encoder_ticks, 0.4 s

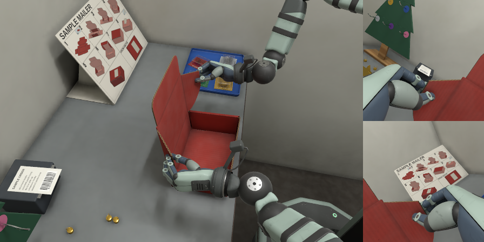R joints 96 32 24 105 -57 61 -7, 598 -154 943, 72 66 -22, 67 -74 0, 0, tips 14 34 103, 18 44 105, 4 43 106, -11 43 102. L joints 78 46 56 104 -45 47 -24, 606 151 944, 69 -69 -23, -71 -70 0, 0, tips 14 -34 104, 17 -44 106, 5 -43 105, -10 -42 102. Torso joints 743. Base. Camera 508 538 1504, 13 -67 -73, -98 -21 2
3139,2408,2324,3244,1396,2742,1964,0,14,34,103,18,44,105,4,43,106,-11,43,102,2936,2574,2680,3235,1534,2587,1780,0,14,-34,104,17,-44,106,5,-43,105,-10,-42,102,743,0,0,2048

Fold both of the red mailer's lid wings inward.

3204,2289,2188,3244,1411,2822,2132,0,16,58,92,16,29,97,4,34,100,-9,38,100,2923,2559,2679,3230,1511,2602,1770,0,15,-60,91,16,-26,97,4,-35,100,-10,-38,101,747,0,0,2048
